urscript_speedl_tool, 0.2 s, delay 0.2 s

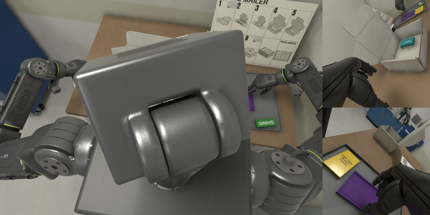R 429 781 431, 0 100 0, -99 0 10, 31, tips 12 14 106, 19 68 108, 5 46 97, -8 34 56, -18 33 50. L -290 698 447, 14 98 10, -80 17 -58, 81, tips 13 7 104, 17 -86 105, 4 -87 105, -11 -86 103, -23 -86 87. Base. Camera 1652, 1 91 42, 100 -1 0

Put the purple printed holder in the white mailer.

speedl(in_tool([0.000, 0.000, 0.000, 0.00, 0.00, 0.00]), a=5) # right
rq_move(64) # right
set_thumb([0.000, 0.000, 0.000]) # right
set_index([0.000, 0.000, 0.000]) # right
set_middle([0.000, 0.002, -0.005]) # right
set_ring([0.000, 0.000, 0.000]) # right
set_little([0.000, 0.000, 0.000]) # right
speedl(in_tool([0.000, 0.000, 0.000, 0.00, 0.00, 0.00]), a=5) # left
rq_move(2) # left
set_thumb([0.000, 0.000, 0.000]) # left
set_index([0.000, 0.000, 0.000]) # left
set_middle([0.000, 0.000, 0.000]) # left
set_ring([0.000, 0.000, 0.000]) # left
set_little([0.000, 0.000, 0.000]) # left
set_base([0.000, 0.000, 0.00])
